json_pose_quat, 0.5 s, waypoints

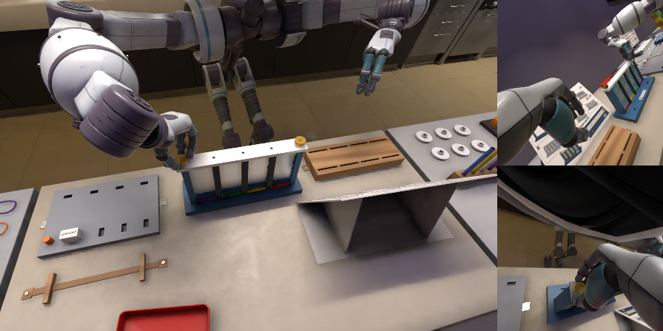R 698 -441 198, -2 2 -100, -72 70 3, 23, tips 21 34 153, 30 78 155, 5 79 154. L 681 124 244, 32 -32 -89, -62 64 -45, 31, tips 21 -32 153, 30 -83 155, 6 -84 155. Camera 1136 -459 669, -57 27 -78, 40 91 2
{"right": {"position": [0.698, -0.441, 0.198], "rotation": [0.004, 0.389, -0.921, -0.014], "gripper": 0.023, "thumb": [0.021, 0.034, 0.153], "index": [0.030, 0.078, 0.155], "middle": [0.005, 0.079, 0.154]}, "left": {"position": [0.681, 0.124, 0.244], "rotation": [0.089, -0.364, 0.902, -0.215], "gripper": 0.031, "thumb": [0.021, -0.032, 0.153], "index": [0.030, -0.083, 0.155], "middle": [0.006, -0.084, 0.155]}}

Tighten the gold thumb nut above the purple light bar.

{"right": {"position": [0.696, -0.441, 0.198], "rotation": [0.002, 0.235, -0.972, -0.015], "gripper": 0.007, "thumb": [0.022, 0.047, 0.150], "index": [0.030, 0.070, 0.153], "middle": [0.006, 0.075, 0.153]}, "left": {"position": [0.682, 0.124, 0.244], "middle": [0.006, -0.083, 0.155]}}
